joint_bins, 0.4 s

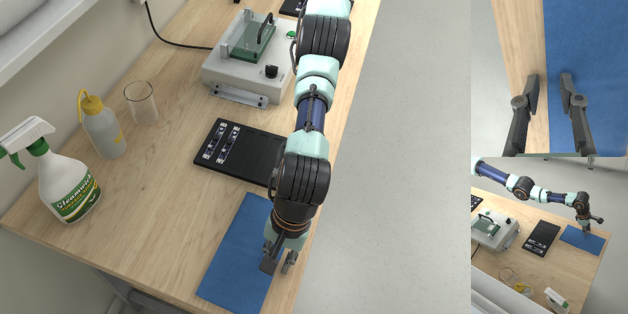R joints 18 58 35 -3 -79 12, 640 -216 19, 19 -11 -97, -49 -87 0, 26. Torso joints 288. Base. Camera 875 -313 703, -59 4 -81, 9 100 -1

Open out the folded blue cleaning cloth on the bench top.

128 129 126 128 129 128 48 128 128 128 128
